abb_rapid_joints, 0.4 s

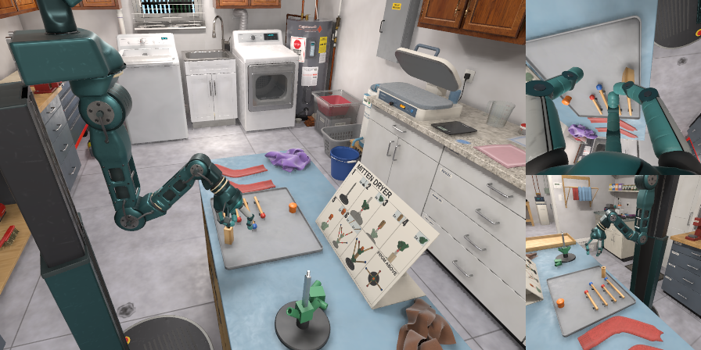R joints 23 -7 139 -12 -90 -146, 365 -117 148, 22 11 -97, -54 84 -3, 35, tips 0 -58 153, 8 4 152, -9 5 152. Torso joints 778. Base. Camera 7 -872 834, 45 73 -52, 85 -52 1
MoveAbsJ [23.3,-6.7,138.9,-12.2,-90.2,-145.7], vmax, fine, tool0;
g_MoveTo 34.8;
Set_thumb [0.0,-58.0,152.6];
Set_index [7.7,4.4,152.0];
Set_middle [-8.9,5.1,152.4];
Set_torso [778.1];
Set_base [0.0,0.0,0.0];

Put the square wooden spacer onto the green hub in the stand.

MoveAbsJ [8.4,-12.8,137.0,-16.7,-85.6,-140.5], vmax, fine, tool0;
g_MoveTo 34.9;
Set_thumb [0.0,-57.8,152.6];
Set_index [7.6,4.0,151.9];
Set_middle [-8.8,5.5,152.4];
